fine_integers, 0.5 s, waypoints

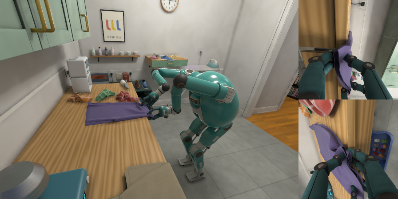R 575 -61 891, 77 0 -64, -64 0 -77, 1, tips 0 -13 146, 12 4 147, -12 5 147. L 568 61 886, 100 0 -3, 3 0 100, 0, tips 0 -5 141, 12 -21 145, -12 -22 145. Base. Camera 798 896 1433, -24 -86 -44, -97 25 3
57527,-6067,89071,-17027,16967,-7955,87,0,-1318,14612,1151,448,14723,-1152,510,14663,56817,6092,88584,12280,12304,11953,0,0,-506,14138,1151,-2147,14547,-1152,-2169,14538,0,0,0

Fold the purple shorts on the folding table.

56902,-6043,89791,-17020,17107,-7909,0,0,-119,14129,1152,-441,14350,-1152,-285,14293,56415,6038,89463,12367,12383,11909,0,0,-2395,12833,1152,-317,13884,-1152,-355,13910,2,0,0
